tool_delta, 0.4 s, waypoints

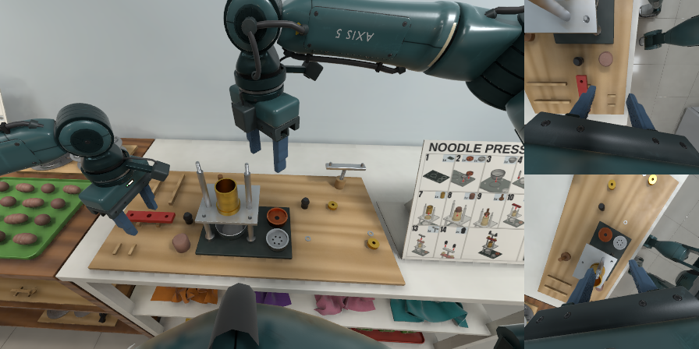R 9 244 316, 8 100 6, 62 -1 -78, 60. L -252 372 272, 0 100 1, -27 1 -96, 56. Base. Camera 538, 0 68 73, 100 0 0

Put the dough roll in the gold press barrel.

R549565515505493429500 L526483540500500419500 B500500500
